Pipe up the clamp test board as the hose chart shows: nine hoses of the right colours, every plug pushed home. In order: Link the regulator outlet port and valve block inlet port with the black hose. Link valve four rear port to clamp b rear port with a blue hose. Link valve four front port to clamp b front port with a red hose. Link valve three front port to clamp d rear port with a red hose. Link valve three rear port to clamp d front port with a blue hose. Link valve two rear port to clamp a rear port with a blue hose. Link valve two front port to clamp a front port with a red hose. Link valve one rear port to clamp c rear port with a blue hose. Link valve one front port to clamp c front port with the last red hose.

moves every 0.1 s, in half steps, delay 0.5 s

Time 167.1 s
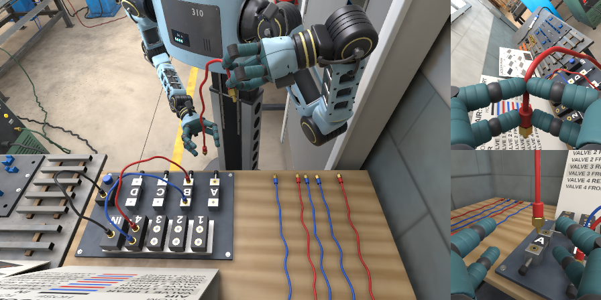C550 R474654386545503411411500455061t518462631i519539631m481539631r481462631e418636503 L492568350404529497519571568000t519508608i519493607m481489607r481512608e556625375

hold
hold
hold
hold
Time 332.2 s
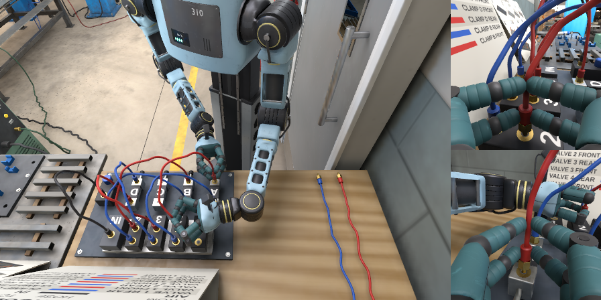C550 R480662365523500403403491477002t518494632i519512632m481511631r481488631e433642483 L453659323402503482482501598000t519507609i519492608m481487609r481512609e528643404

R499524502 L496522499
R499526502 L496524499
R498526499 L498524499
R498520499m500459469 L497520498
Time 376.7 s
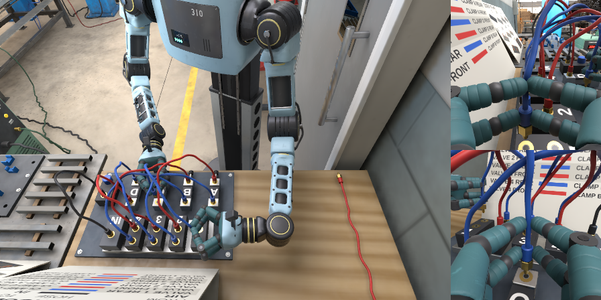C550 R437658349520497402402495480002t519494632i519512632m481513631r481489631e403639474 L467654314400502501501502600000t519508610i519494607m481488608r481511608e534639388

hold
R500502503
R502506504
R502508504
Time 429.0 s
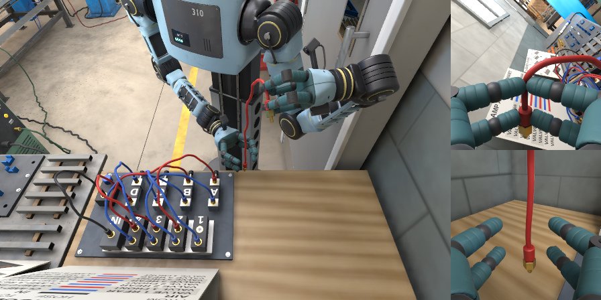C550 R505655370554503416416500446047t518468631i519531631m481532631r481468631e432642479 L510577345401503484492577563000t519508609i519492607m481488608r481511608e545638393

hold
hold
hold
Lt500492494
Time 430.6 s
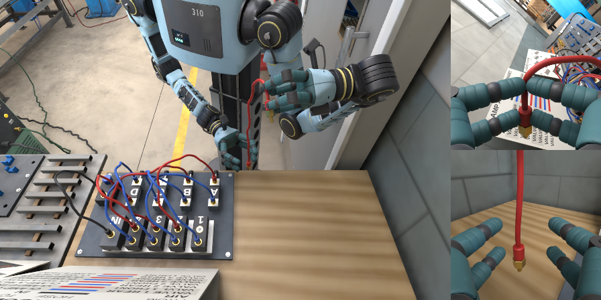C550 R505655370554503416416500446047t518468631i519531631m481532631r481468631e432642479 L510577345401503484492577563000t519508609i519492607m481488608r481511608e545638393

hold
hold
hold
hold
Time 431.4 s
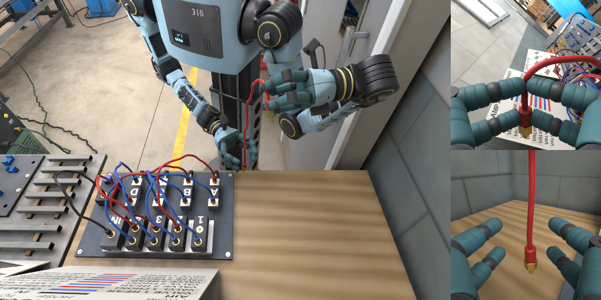C550 R505655370554503416416500446047t518468631i519531631m481532631r481468631e432642479 L510577345401503484492577563000t519508609i519492607m481488608r481511608e545638393

hold
hold
hold
hold
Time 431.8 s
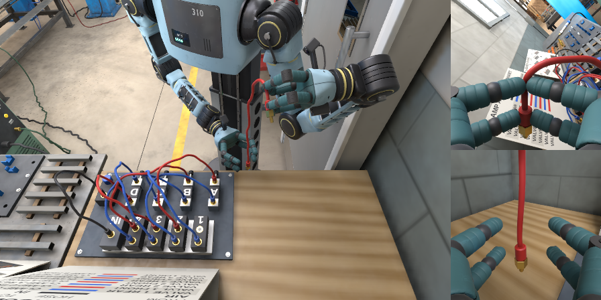C550 R505655370554503416416500446047t518468631i519531631m481532631r481468631e432642479 L510577345401503484492577563000t519508609i519492607m481488608r481511608e545638393

hold
hold
hold
hold
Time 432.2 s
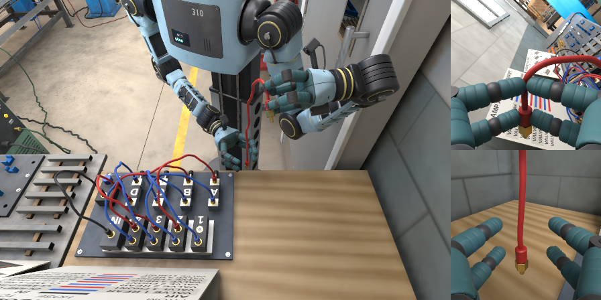C550 R505655370554503416416500446047t518468631i519531631m481532631r481468631e432642479 L510577345401503484492577563000t519508609i519492607m481488608r481511608e545638393

hold
hold
hold
hold
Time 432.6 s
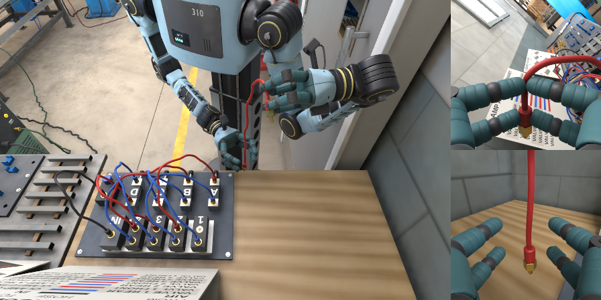C550 R505655370554503416416500446047t518468631i519531631m481532631r481468631e432642479 L510577345401503484492577563000t519508609i519492607m481488608r481511608e545638393

hold
hold
hold
hold
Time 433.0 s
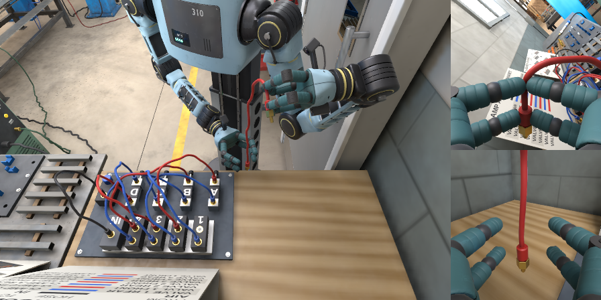C550 R505655370554503416416500446047t518468631i519531631m481532631r481468631e432642479 L510577345401503484492577563000t519508609i519492607m481488608r481511608e545638393

hold
hold
hold
hold
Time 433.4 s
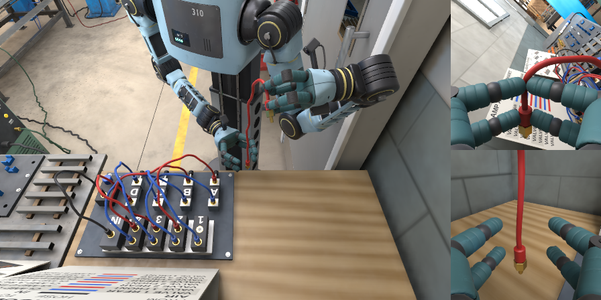C550 R505655370554503416416500446047t518468631i519531631m481532631r481468631e432642479 L510577345401503484492577563000t519508609i519492607m481488608r481511608e545638393

hold
hold
hold
hold
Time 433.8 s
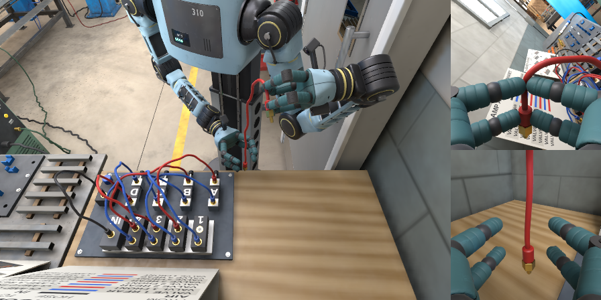C550 R505655370554503416416500446047t518468631i519531631m481532631r481468631e432642479 L510577345401503484492577563000t519508609i519492607m481488608r481511608e545638393

hold
hold
hold
hold
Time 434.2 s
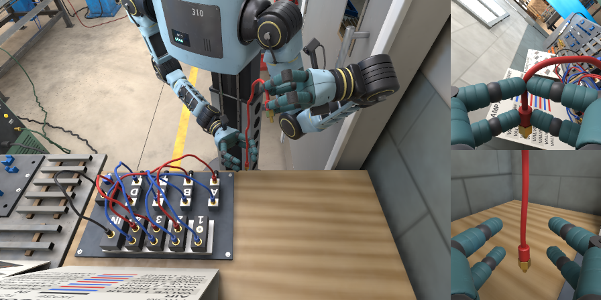C550 R505655370554503416416500446047t518468631i519531631m481532631r481468631e432642479 L510577345401503484492577563000t519508609i519492607m481488608r481511608e545638393

hold
hold
hold
hold
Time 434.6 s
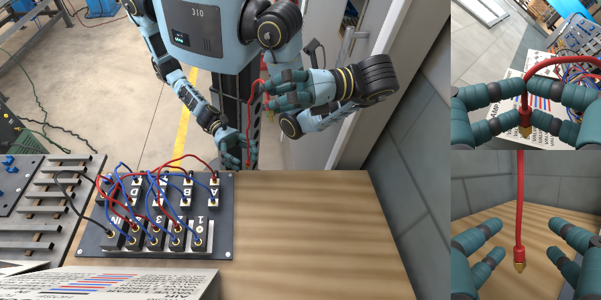C550 R505655370554503416416500446047t518468631i519531631m481532631r481468631e432642479 L510577345401503484492577563000t519508609i519492607m481488608r481511608e545638393

hold
hold
hold
hold
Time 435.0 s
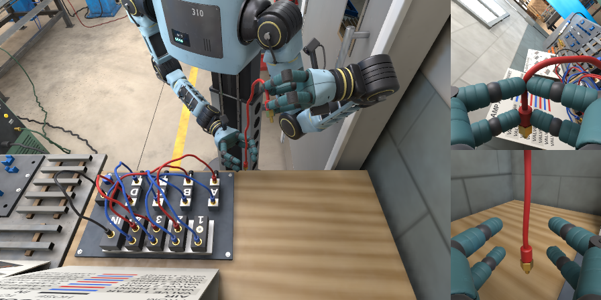C550 R505655370554503416416500446047t518468631i519531631m481532631r481468631e432642479 L510577345401503484492577563000t519508609i519492607m481488608r481511608e545638393

hold
hold
hold
hold
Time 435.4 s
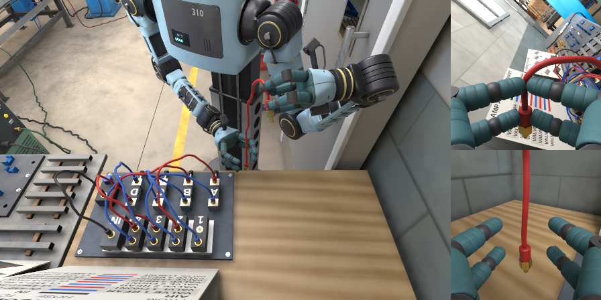C550 R505655370554503416416500446047t518468631i519531631m481532631r481468631e432642479 L510577345401503484492577563000t519508609i519492607m481488608r481511608e545638393

R504500505t500505500i500495500m500495500r500505500
R509500509
Rt500505500i500495500m500495500r500505500
Rt500505500i500495500m500495500r500505500
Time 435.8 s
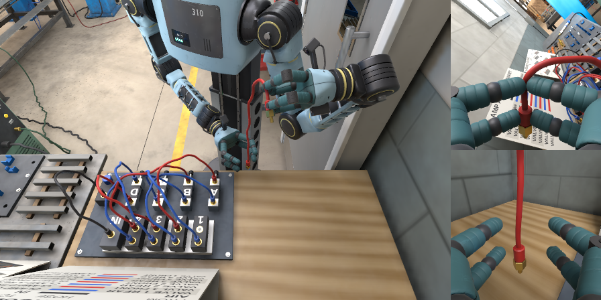C550 R505655370554503416416500446047t518468631i519531631m481532631r481468631e432642479 L510577345401503484492577563000t519508609i519492607m481488608r481511608e545638393

Rt500505500i500495500m500495500r500505500
Rt500505500i500495500m500495500r500505500
Rt500505500i500495500m500495500r500505500
Rt500505500i500495500m500495500r500505500
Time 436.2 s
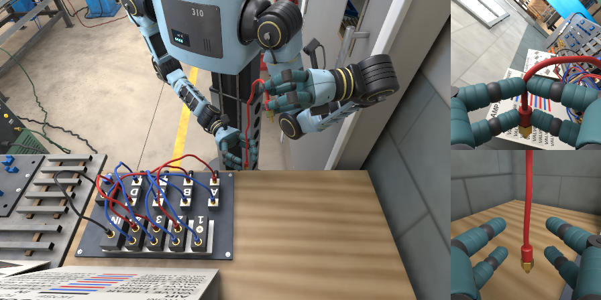C550 R506655371554503416416500446039t518473631i519528631m481528631r481472631e432642479 L510577345401503484492577563000t519508609i519492607m481488608r481511608e545638393

Rt500505500i500495500m500495500r500505500
Rt500505500i500495500m500495500r500505500
Rt500505500i500495500m500495500r500505500
Rt500505500i500495500m500495500r500505500
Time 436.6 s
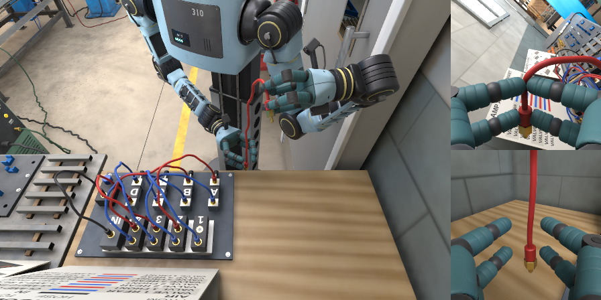C550 R506655371554503416416500446028t518478631i519522631m481523631r481477631e433642480 L510577345401503484492577563000t519508609i519492607m481488608r481511608e545638393

Rt500505500i500495500m500495500r500505500
Rt500505500i500495500m500495500r500505500
Rt500505500i500495500m500501500r500499500
Rt500505500i500495500m500501500r500499500
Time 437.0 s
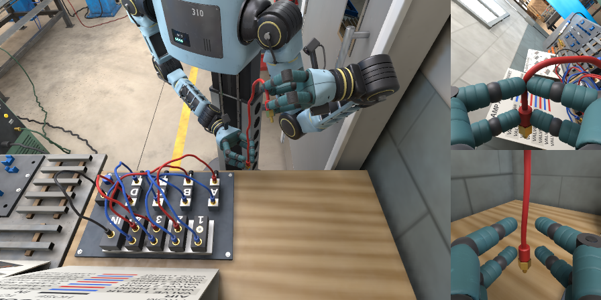C550 R506655371554503416416500446016t518485631i519517631m481517631r481483631e433642480 L510577345401503484492577563000t519508609i519492607m481488608r481511608e545638393

Rt500506500i500494500
Rt500507499i500493499
Rt500505498i500494498m500495499r500504499
Rt500511495i500485494m500487496r500513496
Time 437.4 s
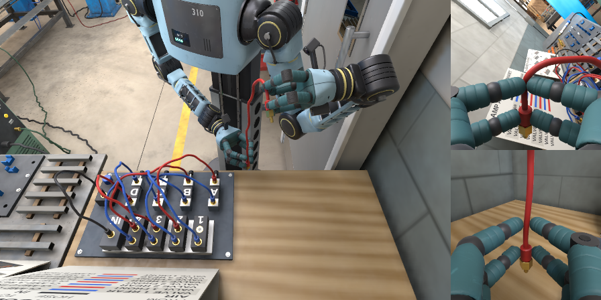C550 R506655371554503416416500446006t518490631i519512631m481514631r481486631e433642480 L510577345401503484492577563000t519508609i519492607m481488608r481511608e545638393

Rt500515492i500478489m500480492r500520492
Rt500517491i500476487m500479490r500521490
hold
Ri500477488
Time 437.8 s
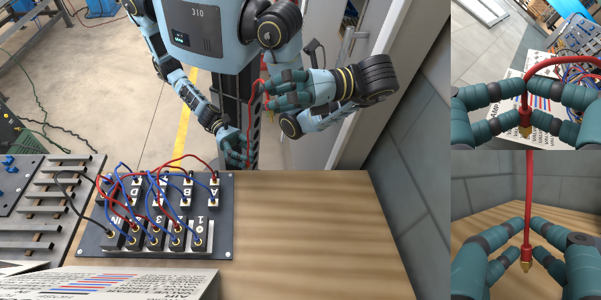C550 R506655371554503416416500446003t518492633i519511633m481515631r481485631e433642480 L510577345401503484492577563000t519508609i519492607m481488608r481511608e545638393

R498500503 L498506499503506500500e508498503
R495500507 L501522491506514499500e525494510
R490502510499504502500 L504542483510526500500e535490510
R484504513499506502500 L507562476514534498500e547484509
R468506514499508502500 L505582469521538495500e565474509
